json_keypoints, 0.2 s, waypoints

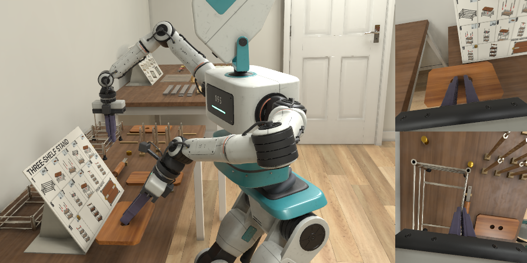R 404 -547 139, 0 -2 -100, -88 47 -1, 4. L 496 142 135, 57 -30 -76, -46 -89 0, 18. Base. Camera 690 1235 729, -34 -89 -31, -93 37 -4
{"right": {"points": [403.6, -545.4, 258.8, 414.1, -552.8, 138.9, 393.4, -541.8, 138.7]}, "left": {"points": [427.3, 177.9, 227.0, 486.9, 124.9, 135.3, 504.7, 158.9, 135.2]}, "base": [0.0, 0.0, 0.000]}

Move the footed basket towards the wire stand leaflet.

{"right": {"points": [371.7, -509.0, 260.8, 380.9, -514.7, 140.8, 362.8, -505.1, 140.7]}, "left": {"points": [426.4, 177.6, 227.9, 487.6, 127.3, 136.3, 502.7, 156.1, 136.3]}}
